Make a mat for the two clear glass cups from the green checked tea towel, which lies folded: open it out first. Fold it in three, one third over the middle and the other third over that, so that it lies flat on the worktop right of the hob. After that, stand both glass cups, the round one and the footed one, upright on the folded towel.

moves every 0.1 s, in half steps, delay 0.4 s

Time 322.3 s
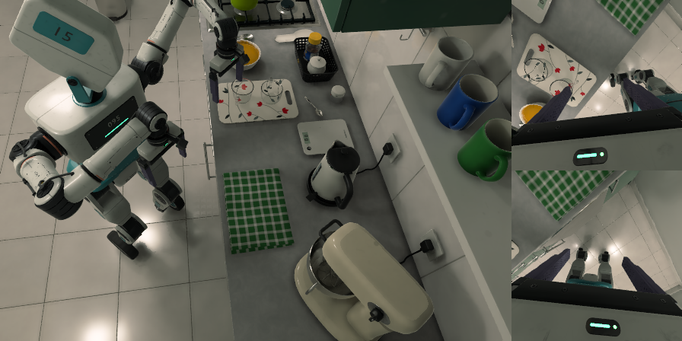C560 R441750393500600500440500420128e388702343 L485749480500600499440499420128e448693544

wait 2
R500502506504502501500
R498504516508502501500
R499506527515504501500e498504495
R497508537522506504500e495504492
R497508548528510504500e495508490
R497506556532512505500e494512487
R498498565538516507500e494514487
R499490574543520509500e493516485
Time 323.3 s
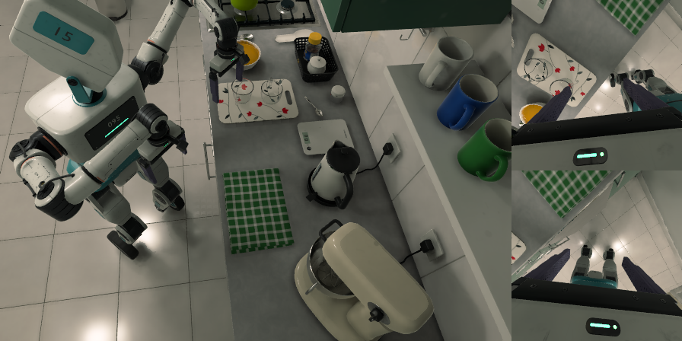C560 R440751399499599511437508422128e388703342 L485749480500600499440500420128e448693544

R501482579549524511500e492518482
R505470580554528515500e490522480
R512456579559532519500e490524480
R522442574561538524500e489524479
R537430562564544530500e487526478
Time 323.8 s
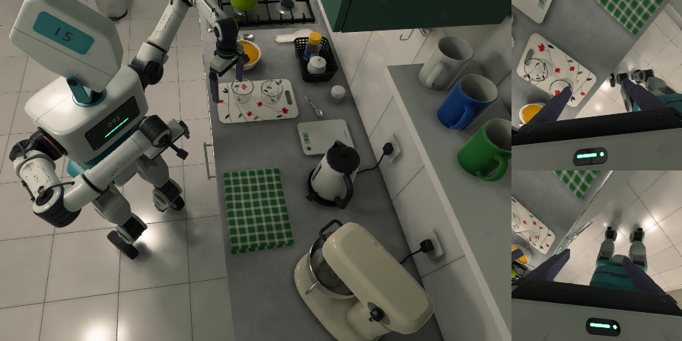C560 R440750418497588547424528441128e386706339 L485749480500600499440499420128e448693544

R551422546567548533500e485530477
R568416525569554538500e483530477
R584418498571558545500e481530476
R600426470571560551500e481532476
R614446439569562555500e482534479
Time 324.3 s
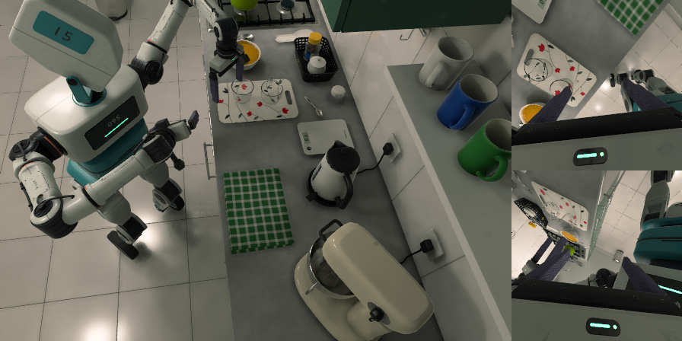C560 R448733436507548588404527493128e383713333 L485749480500600499440499420128e448693544

R622472410570566559500e478538477
R623504385568568565500e478534479
R613540364567568569500e477532481
R600580349563570572500
R577618341560570575500
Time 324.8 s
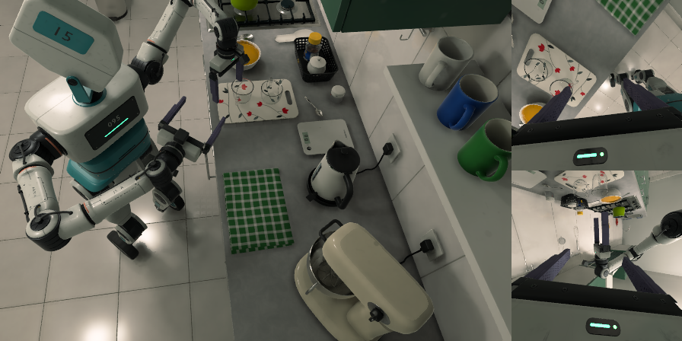C560 R476717425550501587419464547128e378721328 L485749480500600499440499420128e448693544

R553636336558570574500e479530486
R539624329556572567500
R532588318554574558500
R522556316551576548500e502500501
R502544330550576544500e509500503
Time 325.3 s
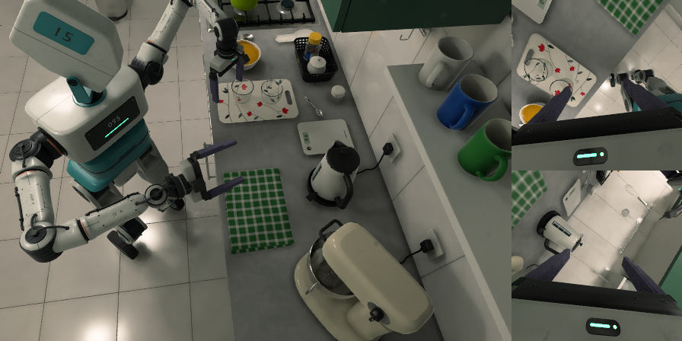C560 R500740384591513539498406534128e372728323 L485749480500600499440499420128e448693544

R479546354551572542500e507494505
R461548379551566540500e509494505
R447546404550560537500
R438542431548554537500
R434538453545550535500
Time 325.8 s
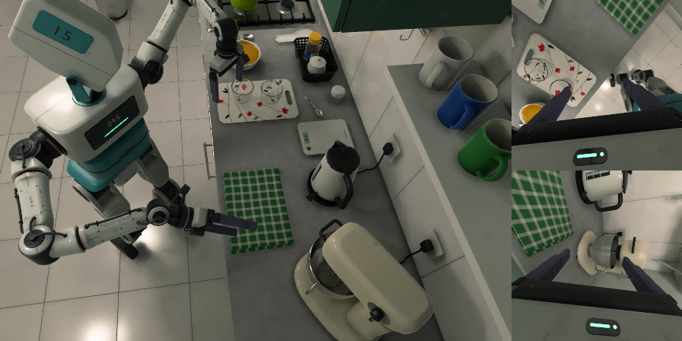C560 R502759337586550491544417467128e372729323 L485749480500600499440500420128e448693544

R436530472542544532500
R437526486538536529500
R440520495535530527500
R445512504529526525500
R454508511526522522500
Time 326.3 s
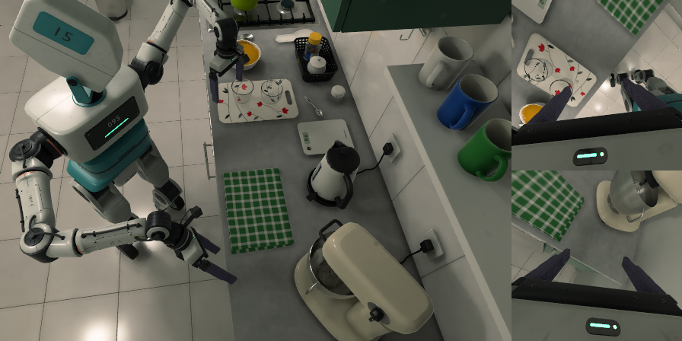C560 R486770320557581485536459416128e373727324 L485749480500600499440500420128e448693544

R460504511524518517500
R469502510519514513500
R476502506513510511500
R485500505507504509500
R493500502505502504500
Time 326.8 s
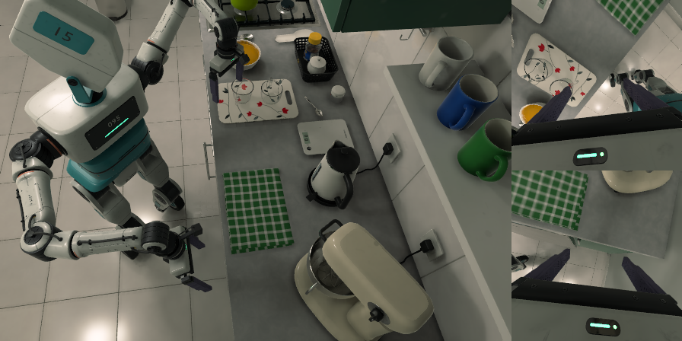C560 R472773321536593499519492402128e374726324 L485749480500600499440499420128e448693544

hold
hold
hold
hold
L502500501
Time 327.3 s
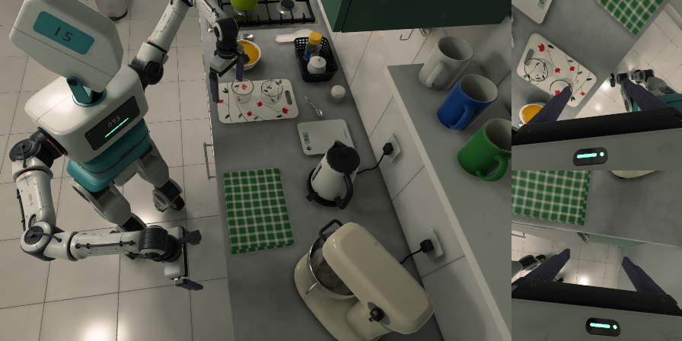C560 R468774322531595505514500401128e374726324 L485749480500600499440500420128e448693544

L506502502498500499500
L511504506494500500500
L516506510491500501500
L519510511489500500500
L526514511487502502500e503536520
L529518513487502502500e507542522
L532524512485504501500e511554521
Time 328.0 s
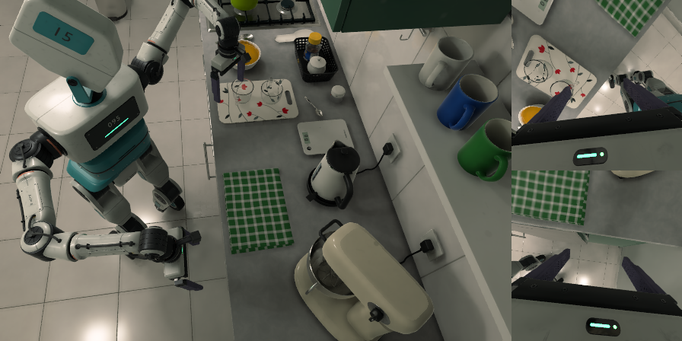C560 R468774322531595505514500401128e374726324 L488750481500600495440496420128e448697546

L533532508482506502500e517564519
L536540500482508502500e522572515
L537546492482512502500e527576508
L537552481482516502500e532582499
L537558469483520500500e541582487
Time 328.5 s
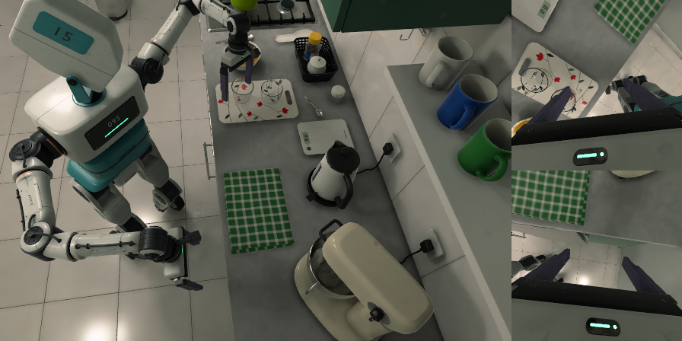C560 R468774322531595505514500401128e374726324 L496756484498598480438483423128e451711552

L534560453485524499500
L530560436488528498500e556576458
L527558420491532497500e558570446
L524552404492536493500e561554431
L517544394495540490500e561542420
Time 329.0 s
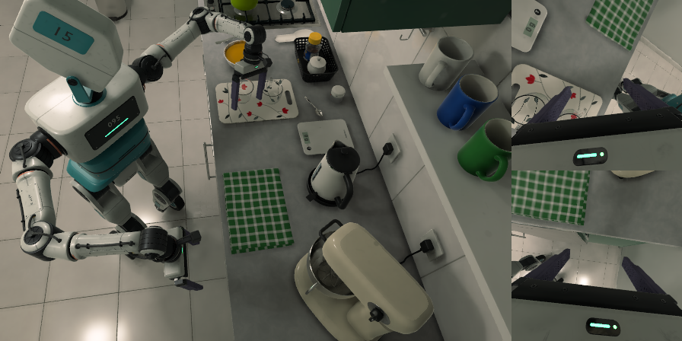C560 R468774322531595505514500401128e374726324 L506770477491593465426470439128e461733550

L512536385498544487500e561526407
L509524382502548482500e558508398
L505514381507550475500e552494393
L503504382508554471500e545480389
L500498389508562473500e533472391
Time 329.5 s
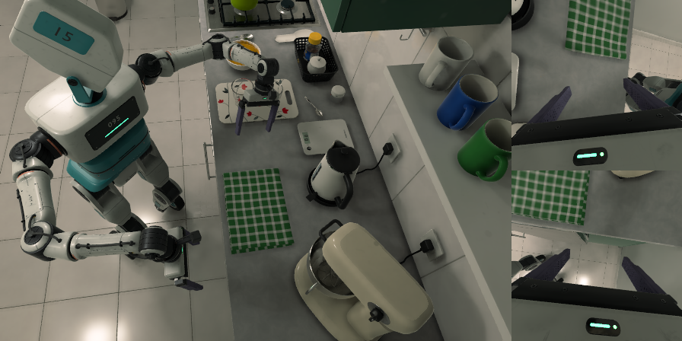C560 R468774322531595505514500401128e374726324 L511783453484592464410471468128e475746535

L498496406504570476500e522466404
L496496422503572480500e513464417
R499500502 L498492435504568482500e506466424
L498488440507564481500e502466424
L499486444507562481500e496464430
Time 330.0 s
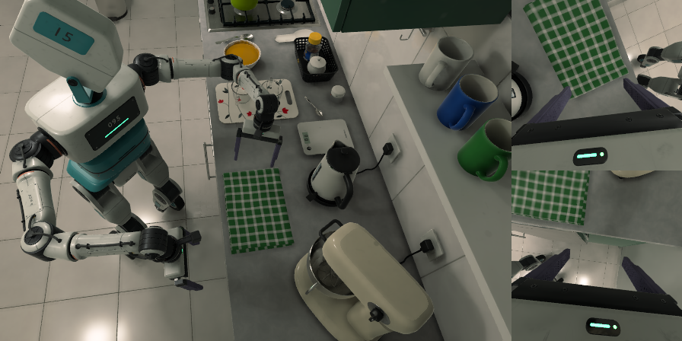C560 R468774322531595505514500401128e374726324 L511785419489597479404495527128e489742499

L503484450509558482500e492460435
L505482457509552482500e490462441
L505480463508548484500e488464451
L505478470510542484500e486470457
L506478472509536486500e485470460
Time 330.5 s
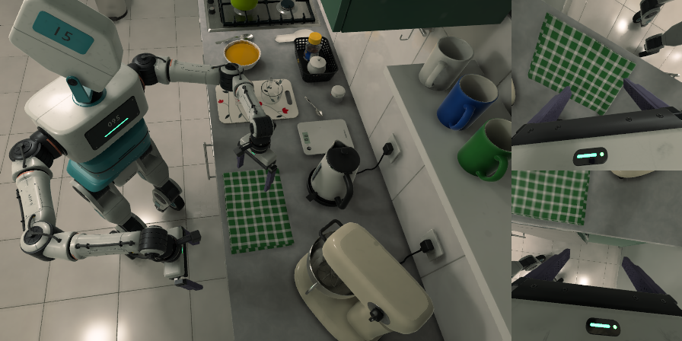C560 R468774322531595505514500401128e374726324 L511782403496600491438505578128e489732478

L506480477509532488500e485474465
L507482481508526490500e486478469
L505484485505520491500e489482479
L502486488505516493500e491486484
L500492494502510494500e496488492
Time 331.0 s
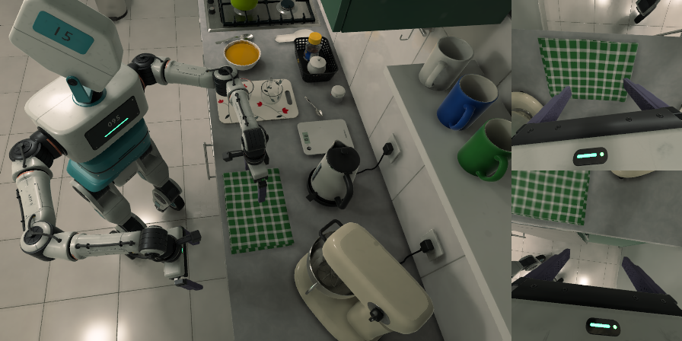C560 R468774322531595505514500401128e374726324 L512776395508600500473503596128e485723466

L501496498e500494500
L502500501500500500500
hold
hold
hold
